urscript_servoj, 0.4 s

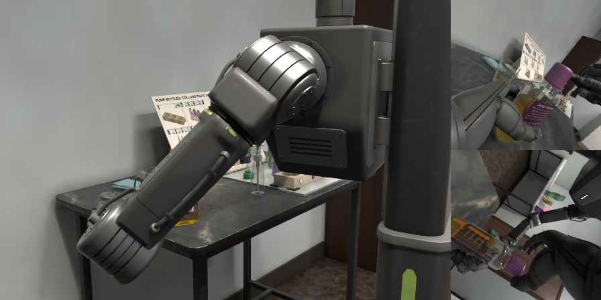R joints 47 72 -75 131 148 -16 -169, 399 -82 156, 76 60 -26, -62 78 0, 50, tips 12 8 104, 20 71 105, 5 71 105, -9 34 55, -18 33 50. L joints 35 29 -62 88 127 -40 -8, 419 -66 63, -59 -78 -22, -79 61 -3, 51, tips 13 -8 104, 18 -71 105, 4 -71 105, -10 -71 102, -23 -72 92. Torso joints 651. Base. Camera -190 805 397, 48 -85 -20, -87 -49 -1
servoj([0.8230, 1.2576, -1.3131, 2.2922, 2.5769, -0.2774, -2.9478]) # right
rq_move(97) # right
set_thumb([0.012, 0.008, 0.104]) # right
set_index([0.020, 0.071, 0.105]) # right
set_middle([0.005, 0.071, 0.105]) # right
set_ring([-0.009, 0.034, 0.055]) # right
set_little([-0.018, 0.033, 0.050]) # right
servoj([0.6153, 0.5087, -1.0822, 1.5371, 2.2192, -0.6955, -0.1334]) # left
rq_move(93) # left
set_thumb([0.013, -0.008, 0.104]) # left
set_index([0.018, -0.071, 0.105]) # left
set_middle([0.004, -0.071, 0.105]) # left
set_ring([-0.010, -0.071, 0.102]) # left
set_little([-0.023, -0.072, 0.092]) # left
set_torso([0.651])
set_base([0.000, 0.000, 0.0000])

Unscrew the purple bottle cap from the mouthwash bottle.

servoj([0.8106, 1.1800, -1.2794, 2.2337, 2.4460, -0.2832, -2.8184]) # right
rq_move(96) # right
set_ring([-0.009, 0.034, 0.056]) # right
set_little([-0.017, 0.033, 0.050]) # right
servoj([0.6173, 0.5070, -1.0847, 1.5381, 2.2175, -0.6949, -0.1308]) # left
rq_move(178) # left
set_thumb([0.016, -0.045, 0.095]) # left
set_index([0.017, -0.052, 0.103]) # left
set_middle([0.004, -0.061, 0.104]) # left
set_ring([-0.010, -0.062, 0.101]) # left
set_little([-0.023, -0.066, 0.092]) # left
